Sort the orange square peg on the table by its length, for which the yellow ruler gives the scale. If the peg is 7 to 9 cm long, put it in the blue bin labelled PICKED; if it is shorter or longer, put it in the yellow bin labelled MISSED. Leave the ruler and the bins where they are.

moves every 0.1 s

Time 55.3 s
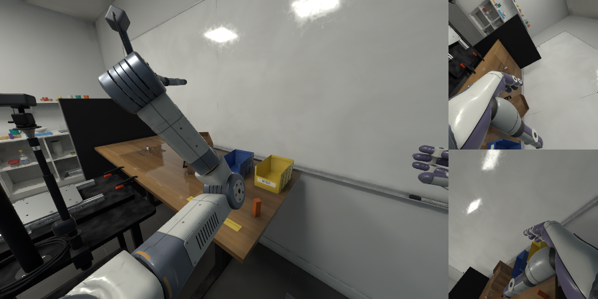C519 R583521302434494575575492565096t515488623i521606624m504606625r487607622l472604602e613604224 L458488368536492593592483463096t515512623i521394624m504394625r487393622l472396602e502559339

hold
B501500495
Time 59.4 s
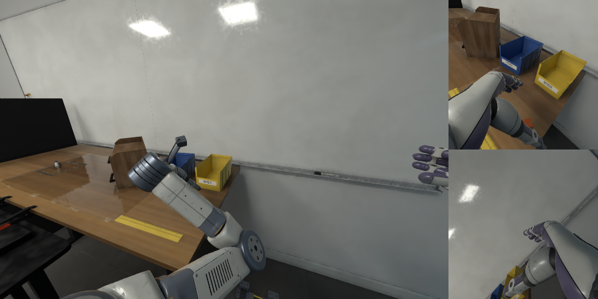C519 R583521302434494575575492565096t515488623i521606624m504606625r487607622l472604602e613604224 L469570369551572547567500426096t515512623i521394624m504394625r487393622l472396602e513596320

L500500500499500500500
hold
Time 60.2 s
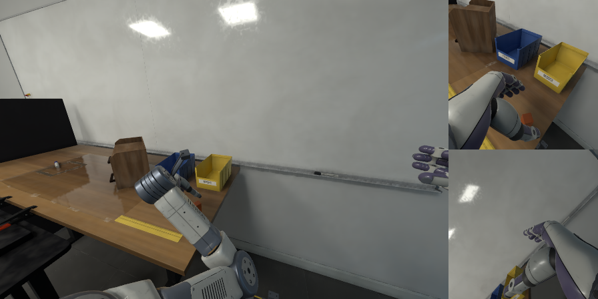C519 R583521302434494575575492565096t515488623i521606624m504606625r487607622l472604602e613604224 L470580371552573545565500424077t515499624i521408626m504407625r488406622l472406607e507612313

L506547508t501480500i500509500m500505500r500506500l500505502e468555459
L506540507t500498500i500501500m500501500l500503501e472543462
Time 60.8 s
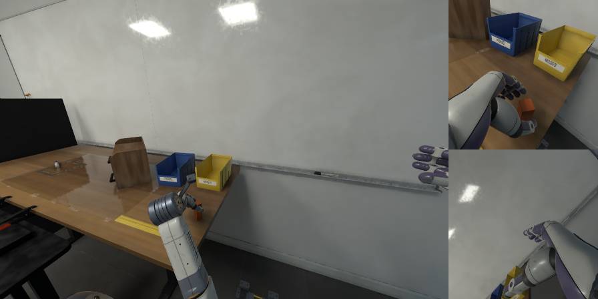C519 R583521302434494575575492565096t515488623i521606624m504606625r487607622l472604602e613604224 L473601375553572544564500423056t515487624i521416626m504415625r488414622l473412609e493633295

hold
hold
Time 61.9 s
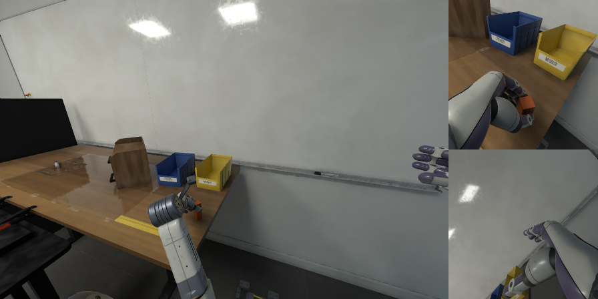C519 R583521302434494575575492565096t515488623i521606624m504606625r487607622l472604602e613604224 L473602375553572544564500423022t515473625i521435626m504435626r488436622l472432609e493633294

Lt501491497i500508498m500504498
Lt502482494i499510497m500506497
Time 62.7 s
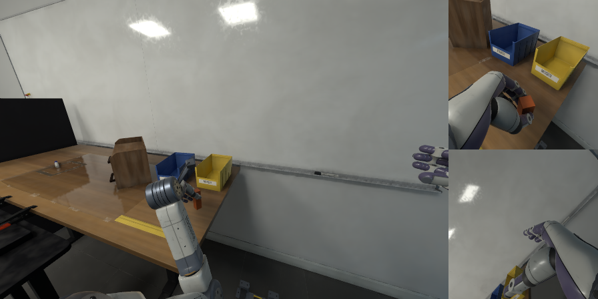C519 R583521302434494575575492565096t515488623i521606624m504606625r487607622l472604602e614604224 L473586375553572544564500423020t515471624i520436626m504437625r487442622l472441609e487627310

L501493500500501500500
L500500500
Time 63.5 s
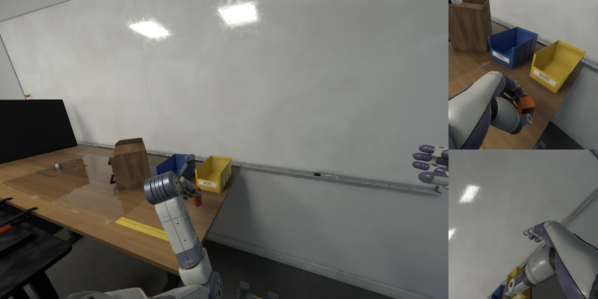C519 R583521302434494575575492565096t515488623i521606624m504606625r487607622l472604602e613604224 L473584375553572544563500423020t515472624i521437625m504437625r488442622l472441609e487625312

R500472499e502472503 L500472500e500473506
R500474500e502474502 L500474500e500475504
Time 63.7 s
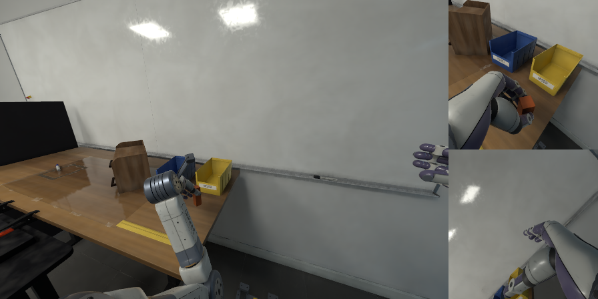C519 R583520302434494575575492565096t515488623i521606624m504606625r487607622l472604602e614603225 L473583375553572544563500423020t515472624i521437625m504437625r488442622l472441609e487624314

R500476500e501476500 L500476500t500482495r500503498e500477501
R500477500e500477500 L500477500e500477500
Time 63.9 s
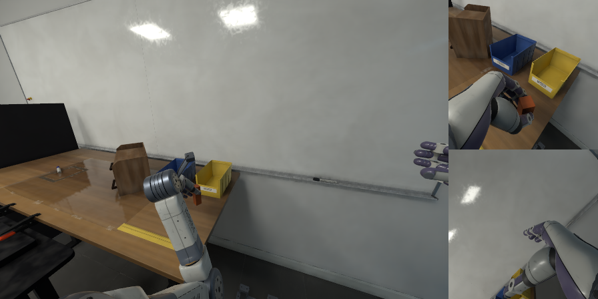C519 R583520302434494575575492565096t515488623i521606624m504606625r487607622l472604602e614603225 L473583375553572544563500423020t515472624i521437625m504437625r488442622l472441609e487624314

R500477500e500478500 L500477499e500477500
R500478500e500478500 L500478499e500478500
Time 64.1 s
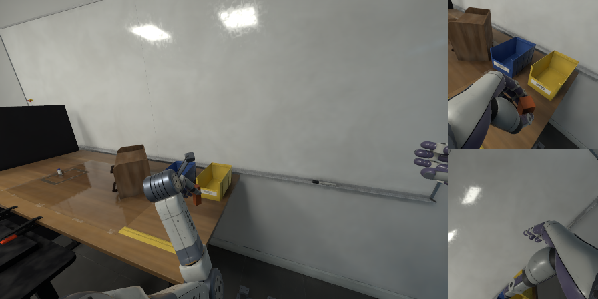C519 R583519302434494575575492565096t515488623i521606624m504606625r487607622l472604602e614603225 L473583375553572544563500423020t515472624i521437625m504437625r487442622l472441609e487624314

R500479500e500479500 L500479500t499482495i500510497m501505499e500479499
R500478500e500478500 L500478501e500478500
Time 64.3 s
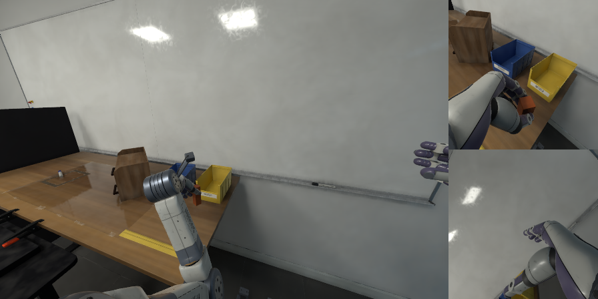C519 R583520302434494575575492565096t515488623i521606624m504606625r487607622l472604602e614603225 L473583375553572544563500423020t515472624i521437625m504437625r487442622l472441609e487624314

R500478500e499479500 L500478500e500478499
R500478500e500478500 L500478500t499483495m500504498e500478499
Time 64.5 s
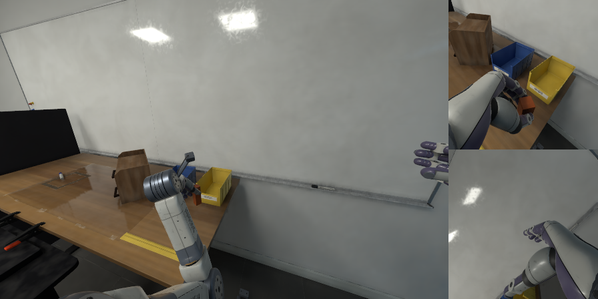C519 R583520302434494575575492565096t515488623i521606624m504606625r487607622l472604602e614603225 L473583375553572544563500423020t515472624i521437625m504437626r487442622l472441609e487624314

R500479500e500479499 L500479500t499485495i499509497e500479499
R500482500e499482498 L500482500t499485496i499508498e500481496
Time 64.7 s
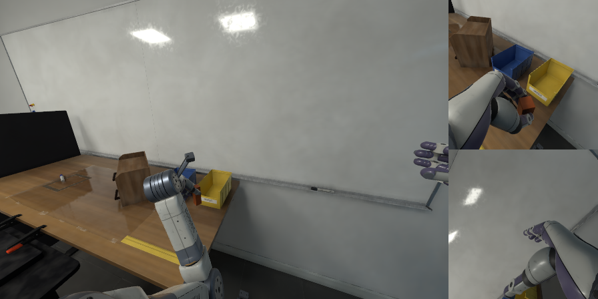C519 R583520302434494575575492565096t515488623i521606624m504606625r487607622l472604602e614602225 L473583375553572544563500423020t515472624i521437625m504437625r487442622l472441609e487623314

R500489500e497489497 L500489500t500486496e500487493
Lt500482494i500510497m500505498
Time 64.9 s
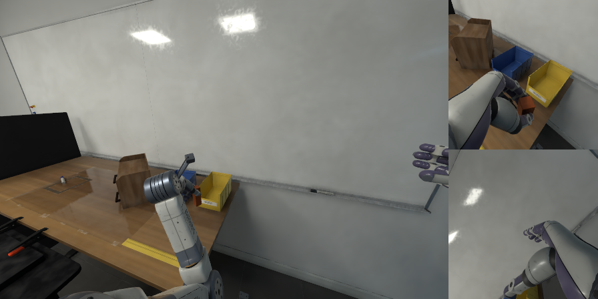C519 R583521302434494575575492565096t515488623i521606624m504606625r487607622l472604602e614604224 L473584375553572544563500423020t514472624i521437626m504437625r487442622l472441609e487625313

L500499500
Lt500483495
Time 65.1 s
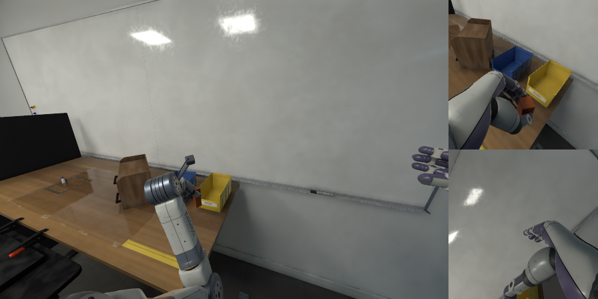C518 R583522302434494575575492565096t515488623i521606624m504606625r487607622l472604602e613605224 L473585375554572544563500422020t515472624i521437626m504437625r487442622l472441609e487626312

hold
hold
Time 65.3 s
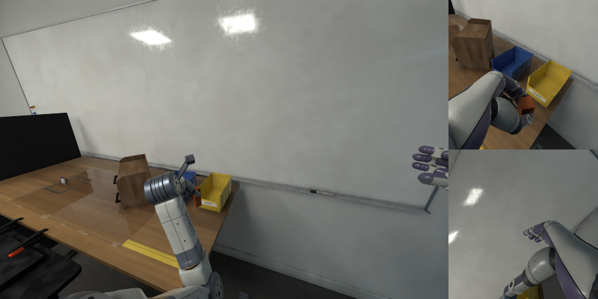C519 R583522302434494575575492565096t515488623i521606624m504606625r487607622l472604602e613605224 L473585375553572544563500423020t515472624i521437626m504437625r487442622l472441609e487626312

L494499510500499500500
L487499521
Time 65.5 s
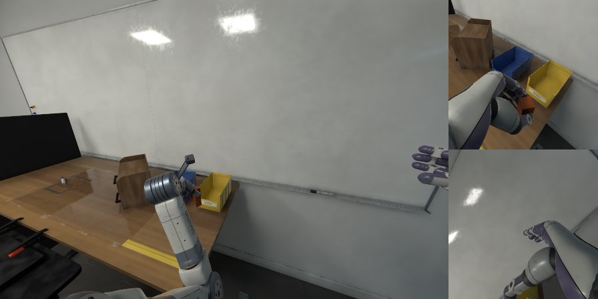C519 R583522302434494575575492565096t515488623i521606624m504606625r487607622l472604602e613605224 L472585377553572544564500423020t515472624i521437626m504437625r487442622l472441609e487625313

L479500535500498500500
L474500544500497500500
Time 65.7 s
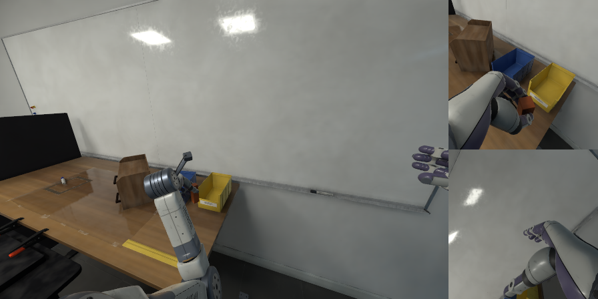C518 R583522302434494575575492565096t515488623i521606624m504606625r487607622l472604602e613605224 L468585383553572544564500423020t514472624i521437625m504437625r487442622l472441609e484624316

L472500547500496500500
L471500548501495500500
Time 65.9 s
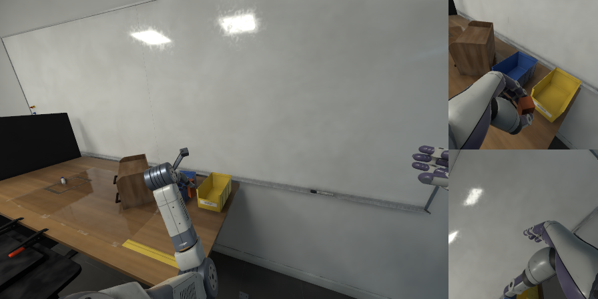C519 R583522302434494575575492565096t515488623i521606624m504606625r487607622l472604602e613604224 L463585392552573545566499425020t514472624i521437626m504437625r487442622l472441609e482621320

L471501548501495500500
L472503548501494500500
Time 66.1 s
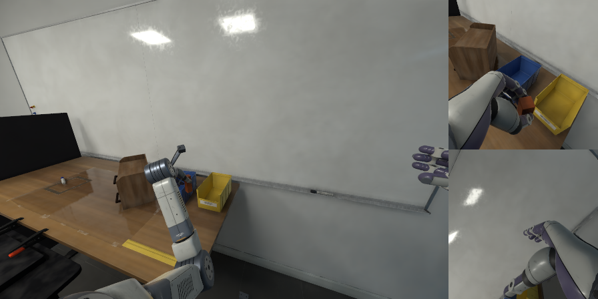C519 R583522302434494575575492565096t515488623i521606624m504606625r487607622l472604602e613604224 L457585402551572547568500427020t514472624i521437625m504437625r487442622l472441609e479618324

L472507548500494500500
L472512547500494500500
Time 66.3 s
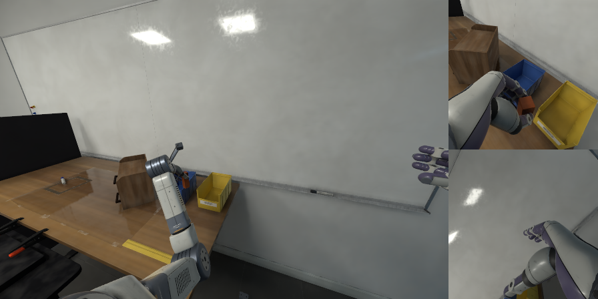C519 R583522302434494575575492565096t515488623i521606624m504606625r487607622l472604602e613604224 L452586412549572548571499429020t514472624i521437625m504437625r487442622l472441609e475615327

L473516546501495500500
L473519545501495500500
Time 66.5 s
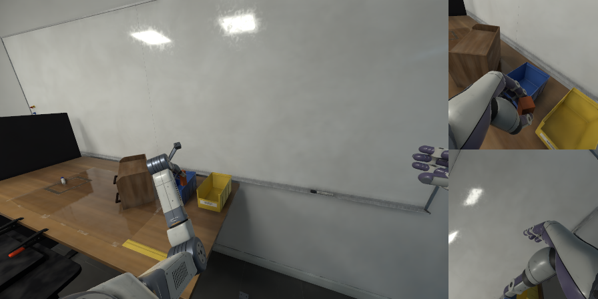C519 R583522302434494575575492565096t515488623i521606624m504606625r487607622l472604602e613604224 L446589421548572550573499432020t514472624i521437625m504437625r487442622l472441609e472613330

L473521544501495500500
L474522544501495501500
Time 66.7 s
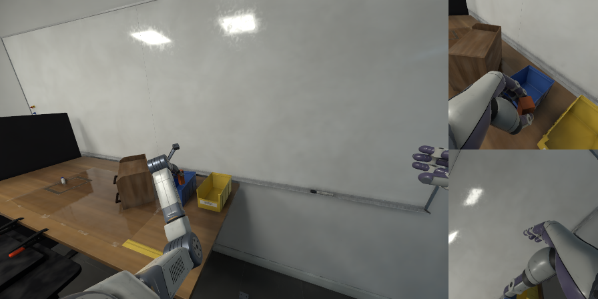C519 R583522302434494575575492565096t515488623i521606624m504606625r487607622l472604602e613604224 L442592428547572551574499433020t514472624i521437625m504437625r487442622l472441609e469611332

L475525544500495501500
L477528542500496500500
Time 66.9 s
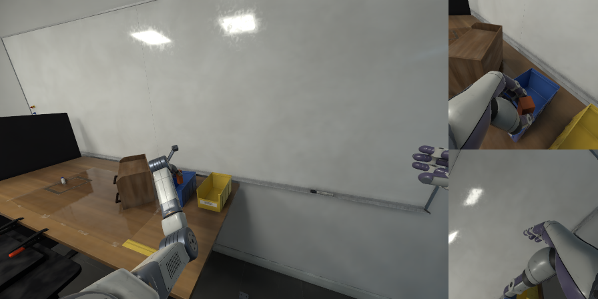C519 R583521302434494575575492565096t515488623i521606624m504606625r487607622l472604602e613604224 L436598439544573553577500436020t514472624i521437625m504437625r487442622l472441609e465607335

L481535537
L486542532
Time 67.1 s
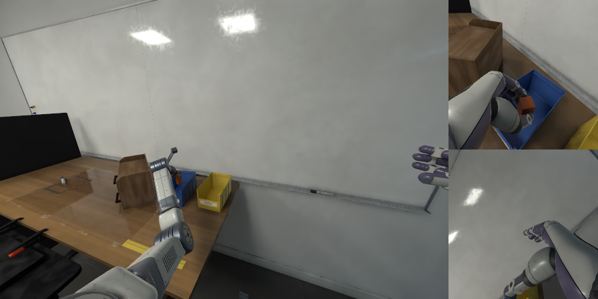C519 R583521302434494575575492565096t515488623i521606624m504606625r487607622l472604602e613604224 L432605447544572553578499437020t514472624i521437625m504437625r487442622l472441609e461604337

L492548524
L498551518
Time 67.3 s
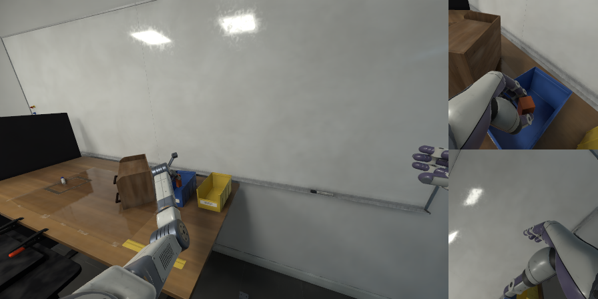C519 R583521302434494575575492565096t515488623i521606624m504606625r487607622l472604602e613604224 L430614452544572553578499437020t514472624i521437625m504437625r487442622l472441609e458603337

L501548513
L502542510
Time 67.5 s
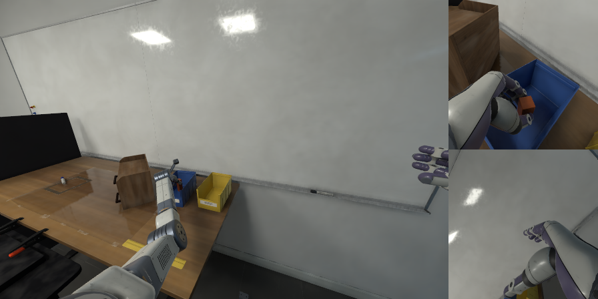C519 R583521302434494575575492565096t515488623i521606624m504606625r487607622l472604602e613604224 L430624455544572553578499437020t514472624i521437625m504437625r487442622l472441609e456604337

L501533507
L501526505
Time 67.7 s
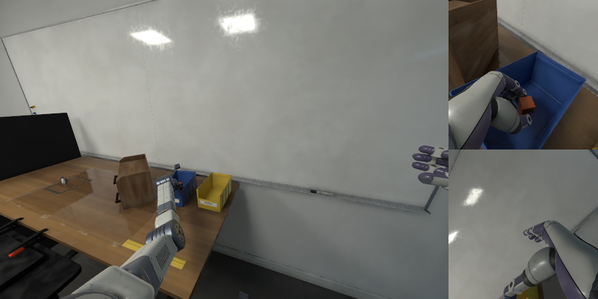C519 R583521302434494575575492565096t515488623i521606624m504606625r487607622l472604602e613604224 L430631457544572554578499437020t514472624i521437625m504437625r487442622l472441609e455603337

L501516503
L501510502
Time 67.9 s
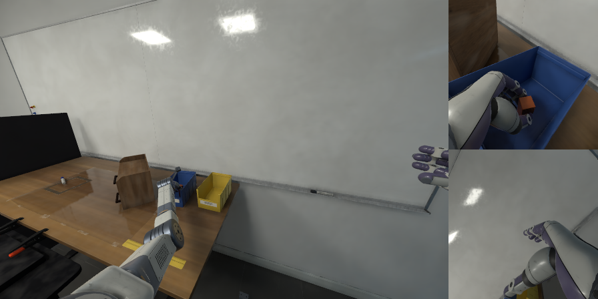C519 R583521302434494575575492565096t515488623i521606624m504606625r487607622l472604602e613604224 L430635458544572554578499437020t514472624i521437625m504437625r487442622l472441609e454603337

L500504501
hold
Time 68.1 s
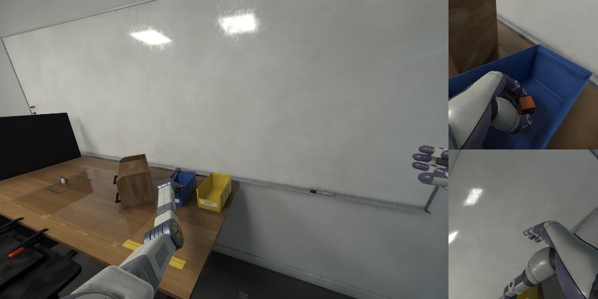C519 R583521302434494575575492565096t515488623i521606624m504606625r487607622l472604602e613604224 L430636458544572554578500437020t514472624i521437625m504437625r487442622l472441609e454603337

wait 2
L500499500t500492498i500505499m500502499r500502499
Lt501500500i500501500m500501500r500501500
